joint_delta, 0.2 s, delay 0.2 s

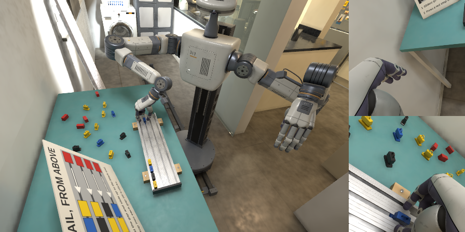R joints 96 28 -109 121 -120 101 -44, 469 -119 40, 0 0 -100, 75 -67 0, 15, tips 15 26 124, 15 67 125, 6 44 69, -10 41 61, -22 40 55. L joints -8 75 47 119 81 -96 18, 407 463 240, 0 0 -100, -100 0 0, 96, tips 15 12 123, 21 -106 124, 4 -106 125, -13 -107 122, -28 -104 102. Torso joints 653. Base. Camera 973 347 663, -66 -37 -66, -54 84 7

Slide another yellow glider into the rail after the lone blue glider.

R519517512511518506484499t500500500i500500500m500499504r500500503l501499504 L500500500501500500501500 B500500500
